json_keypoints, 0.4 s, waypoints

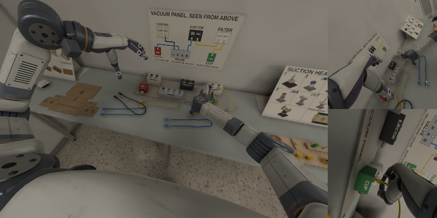R 729 -168 76, 49 -81 -31, 86 50 5, 0, tips 18 35 106, 19 56 108, 6 45 62, -10 43 56, -22 42 51. L 458 220 377, 26 -22 -94, -72 60 -35, 96, tips 15 12 123, 21 -106 124, 4 -106 125, -13 -107 122, -28 -104 102. Base. Head 14 52. Camera 121 18 608, 60 15 -79, 24 -97 0
{"right": {"points": [670.3, -70.8, 113.6, 720.5, -173.4, 75.5, 738.1, -163.2, 76.5], "thumb": [17.6, 35.3, 105.8], "index": [18.5, 56.4, 107.7], "middle": [6.3, 45.0, 62.3], "ring": [-10.0, 42.9, 56.0], "little": [-22.0, 42.0, 50.9]}, "left": {"points": [426.1, 246.9, 490.0, 416.1, 255.1, 357.3, 499.5, 185.1, 397.4], "thumb": [15.0, 12.0, 123.1], "index": [21.1, -105.6, 124.2], "middle": [4.0, -106.2, 125.3], "ring": [-12.5, -106.9, 121.5], "little": [-28.1, -104.4, 102.2]}, "base": [0.0, 0.0, 0.000], "head": [0.243, 0.912]}

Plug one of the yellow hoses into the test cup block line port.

{"right": {"points": [670.2, -70.5, 104.7, 720.1, -173.3, 66.9, 737.5, -163.4, 68.2], "thumb": [22.6, 58.8, 91.3], "index": [23.5, 34.8, 91.2], "middle": [6.2, 45.0, 62.4], "ring": [-10.1, 42.8, 55.7], "little": [-21.6, 42.0, 51.0]}, "left": {"points": [427.4, 247.0, 489.6, 417.3, 255.2, 357.0, 500.7, 185.2, 397.0]}}
